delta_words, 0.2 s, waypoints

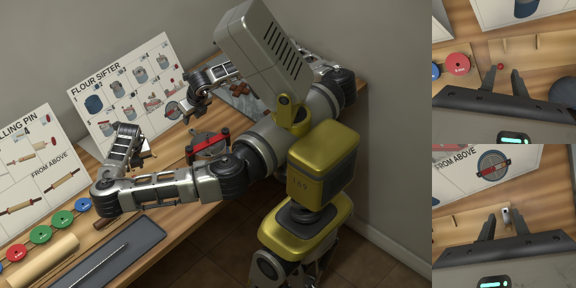R -162 1394 1519, -22 94 27, 78 0 63, 36. L -339 1399 1309, -10 95 29, 94 0 34, 32. Base. Camera 1475, -4 71 71, 100 6 0

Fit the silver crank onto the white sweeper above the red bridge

R right 0 L left 8 down 11 away 1 tipaway 1 ccw 2 B500500500
